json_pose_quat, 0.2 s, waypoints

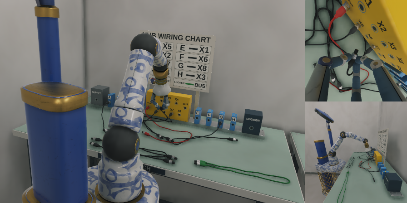R 617 187 110, 29 5 -96, 54 -84 12, 7, tips 0 -20 146, 4 3 146, -8 5 141. Base. Camera -480 -447 545, 80 51 -31, 55 -83 6
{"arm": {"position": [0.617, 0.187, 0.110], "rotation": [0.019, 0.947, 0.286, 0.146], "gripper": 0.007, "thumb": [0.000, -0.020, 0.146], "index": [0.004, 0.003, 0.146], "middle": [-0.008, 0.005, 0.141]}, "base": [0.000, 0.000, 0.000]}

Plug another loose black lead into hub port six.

{"arm": {"position": [0.633, 0.193, 0.088], "rotation": [-0.011, 0.974, 0.141, 0.177], "gripper": 0.000, "thumb": [-0.001, -0.003, 0.137], "index": [-0.006, -0.014, 0.136], "middle": [-0.001, 0.000, 0.137]}}
